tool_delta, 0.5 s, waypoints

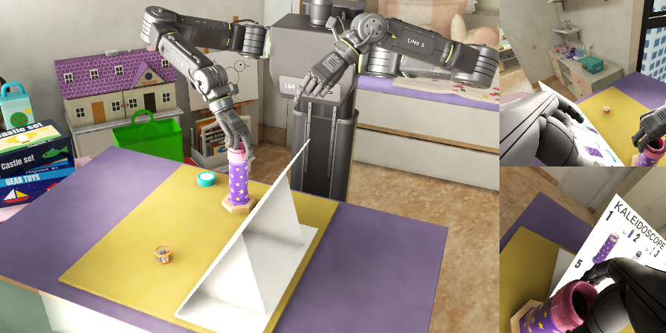R -30 683 1215, -2 100 2, 68 3 -74, 66, tips 13 -1 105, 20 79 105, 5 79 105, -8 34 55, -18 33 49. L 132 481 1135, -41 87 29, 57 -1 82, 38, tips 12 -5 105, 13 -74 105, 5 -37 62, -9 -34 55, -19 -33 49. Base. Camera 868, 0 52 86, 100 0 0

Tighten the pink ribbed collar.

R500502499497499373501t500500500i500500500m500500500l500500500 L500500500500500500501t500501500i500500500m500500500r500500500l500500500 B500500500
